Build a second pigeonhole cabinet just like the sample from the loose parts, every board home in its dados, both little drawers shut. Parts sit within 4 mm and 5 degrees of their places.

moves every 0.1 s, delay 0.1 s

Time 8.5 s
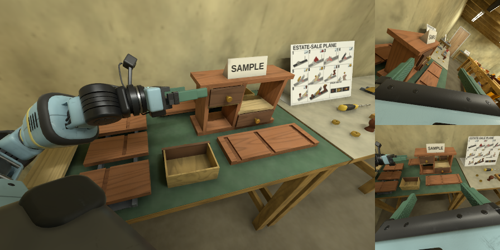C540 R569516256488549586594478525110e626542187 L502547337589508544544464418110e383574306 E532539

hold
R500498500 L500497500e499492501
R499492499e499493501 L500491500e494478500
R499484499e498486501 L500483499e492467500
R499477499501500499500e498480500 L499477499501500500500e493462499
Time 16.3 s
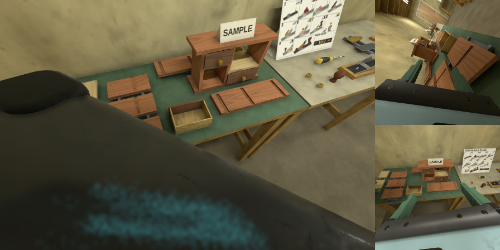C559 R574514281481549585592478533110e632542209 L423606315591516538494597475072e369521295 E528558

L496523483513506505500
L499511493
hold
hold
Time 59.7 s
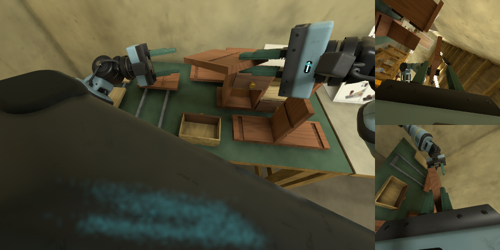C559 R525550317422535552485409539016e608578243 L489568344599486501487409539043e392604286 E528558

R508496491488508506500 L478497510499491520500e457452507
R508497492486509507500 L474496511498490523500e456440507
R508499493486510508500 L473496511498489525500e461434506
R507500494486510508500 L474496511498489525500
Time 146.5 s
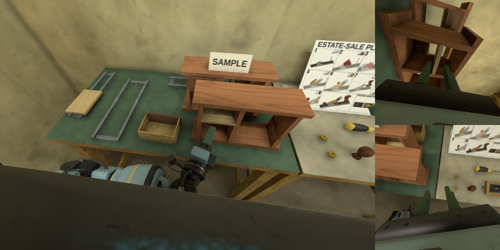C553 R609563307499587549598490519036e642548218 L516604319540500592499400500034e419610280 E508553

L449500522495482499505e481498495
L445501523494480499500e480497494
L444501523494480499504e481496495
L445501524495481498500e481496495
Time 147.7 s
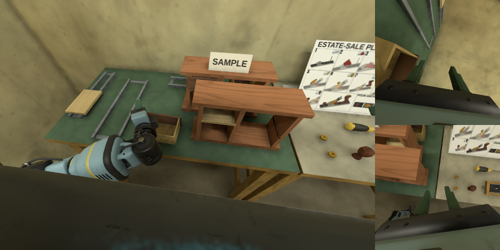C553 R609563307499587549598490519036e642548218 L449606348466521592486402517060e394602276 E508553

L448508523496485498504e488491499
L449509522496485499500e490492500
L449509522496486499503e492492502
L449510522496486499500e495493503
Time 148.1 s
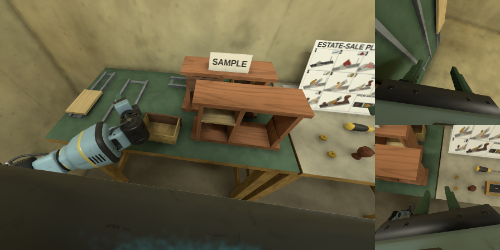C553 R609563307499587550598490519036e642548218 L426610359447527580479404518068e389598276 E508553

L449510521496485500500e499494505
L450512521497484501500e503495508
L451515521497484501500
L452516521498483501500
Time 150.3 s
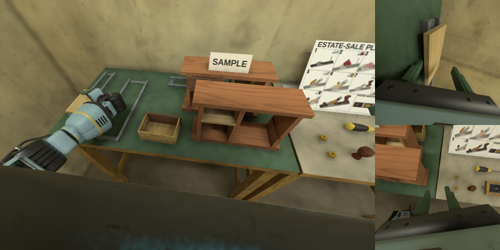C553 R609563307499587549598490519036e642548218 L374626381415530542473405514071e397594287 E508553

hold
L500498500501500503500
L502496500503500505500
L502496500503500506500
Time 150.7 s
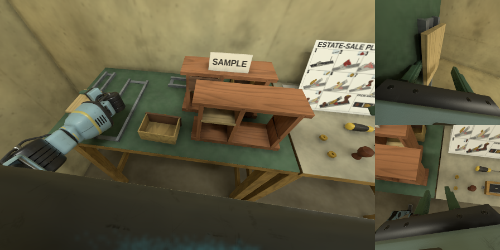C553 R609563307500587549598490519036e642548218 L373626382414529543475404514071e397593287 E508553

L502496499503500506500
hold
hold
hold
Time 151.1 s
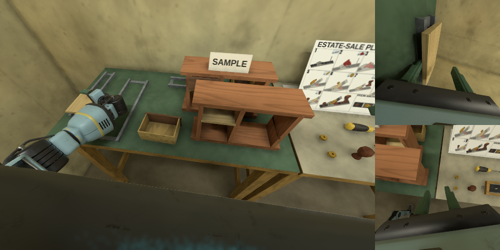C553 R609563307499587549598490519036e642548218 L374625381412521544482402510071e398594287 E508553

L500500500500500500460
L500500500500500500460
L500500500500500500460
L500500500500500500460
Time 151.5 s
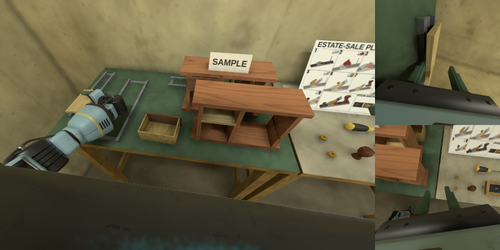C553 R609563307499587549598490519036e642548218 L374625381412521544482402509048e398594287 E508553

L500500500500500500466
hold
hold
hold
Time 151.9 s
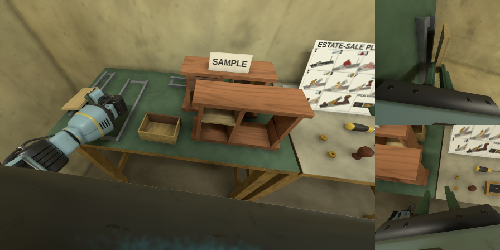C553 R609563307499587549598490519036e642548218 L374625381412521544481402510011e398594287 E508553

L500493499
L502482498
L503475498500500501500
L504474498
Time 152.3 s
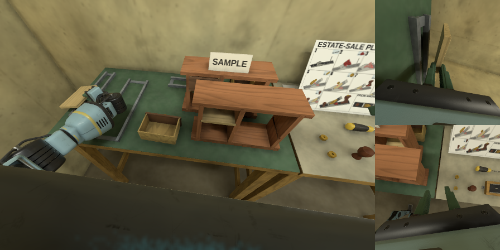C553 R609563307499587549598490519036e642548218 L374620381413521544481402510011e396593287 E508553

L503480498e492492501
L502490500
hold
hold
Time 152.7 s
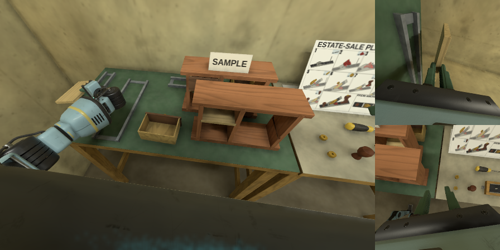C553 R609563307499587549598490519036e642548218 L375613381412521544482402510011e393591287 E508553

hold
hold
L509500491502504501500
L519500482503508501500
L528500472504512502500
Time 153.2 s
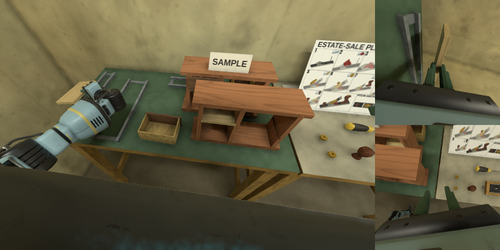C553 R609563307499587549598490519036e642548218 L378613378414519548483402509011e392591285 E508553

L534499467506514502500
L537500464507515502500
L539499463507516502500
L539499463507516503500
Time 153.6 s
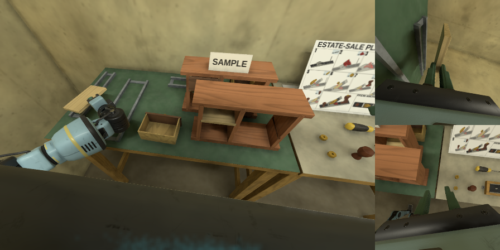C553 R609563307499587549598490519036e642548218 L393613364426513566486401504011e383594274 E508553

L539498464507516503500e486499481
L541499464507517502500e489500484
L542499464508517502500e493503485
L543500465508517503500e497506486
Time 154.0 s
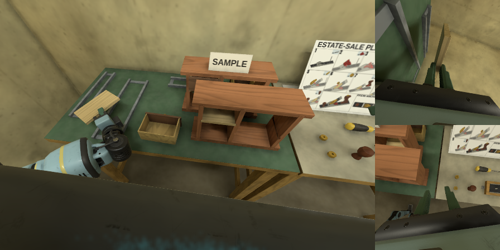C553 R609563307499587549598490519036e642548218 L411613348445504583489401498011e377594265 E508553

L545499466509517503500e501507488
L545501466509516503500e504510490
L545501466508516504500
L545501465508516504500
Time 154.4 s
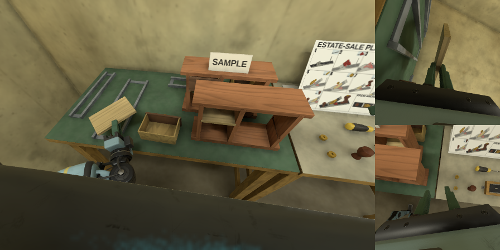C553 R609564307499587549598490519036e642548218 L430613333467492594492401488011e377598260 E508553

L545501465508516504500
L546502465507517505500
L546502466506516505500e510511496
L547502468505516505500e513512499
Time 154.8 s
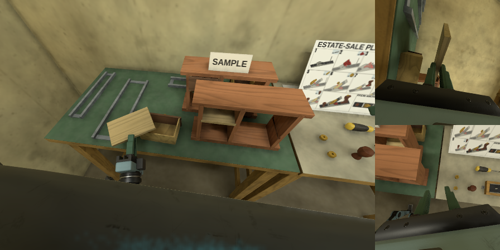C553 R609563307499587549598490519036e642548218 L449614318492480598494402480011e380603255 E508553

L550503471505516505500e516513500
L553505476504516505500e520515501
L555505480503515505500e523515504
L556507484502515505500e526515506
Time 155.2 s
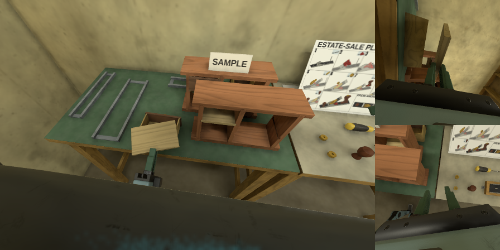C553 R609563307500587549598490519036e642548218 L471616306516475596495403476011e387609255 E508553

L557508487502514505500e528513508
L556509490501514505500e530512509
L554508492500513504500e530511510
L543507495500510503500e525508509
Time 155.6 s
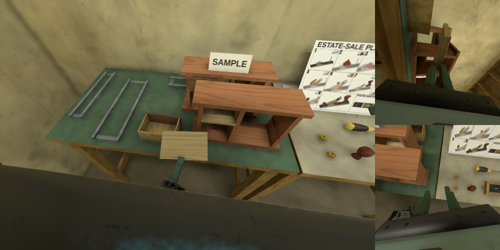C553 R609564307500587549598490519036e642548218 L495619300537475590496403474011e399615258 E508553

L532505497500507502500
L516503499500504501500
L505501499
hold
